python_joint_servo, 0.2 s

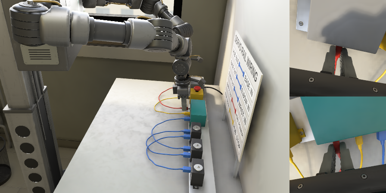R joints 83 -10 -119 57 -62 1 -9, 582 9 44, 13 -2 -99, -17 -98 0, 11. L joints 86 20 -120 72 -52 0 -45, 621 224 45, 14 -3 -99, -16 -99 0, 11. Torso joints 803. Base. Camera 363 -1007 681, 3 87 -50, 100 -3 1
right.servo_j([1.443, -0.183, -2.072, 0.989, -1.076, 0.013, -0.155])
right.gripper.move(0.011)
left.servo_j([1.498, 0.355, -2.103, 1.257, -0.916, 0.002, -0.781])
left.gripper.move(0.011)
torso.move(0.803)
base.move(0.000, 0.000, 0.000)

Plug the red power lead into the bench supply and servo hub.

right.servo_j([1.436, -0.205, -2.093, 0.895, -1.063, 0.058, -0.210])
right.gripper.move(0.000)
left.servo_j([1.490, 0.319, -2.109, 1.167, -0.912, 0.045, -0.816])
left.gripper.move(0.000)
